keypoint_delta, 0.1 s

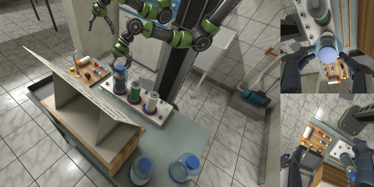R -196 445 889, 0 100 0, 100 0 1, 126, tips 0 -75 145, 12 74 146, -12 74 146. L -49 519 623, 0 100 1, -81 1 -58, 61, tips 0 39 145, 12 -39 146, -12 -39 146. Base. Camera 750, 9 76 65, 99 -12 0

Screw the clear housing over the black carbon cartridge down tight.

R500500500499500500499500500t500500500i500500500m500500500 L500500500523499471471500528t500501500i500500500m500499500 B500500500
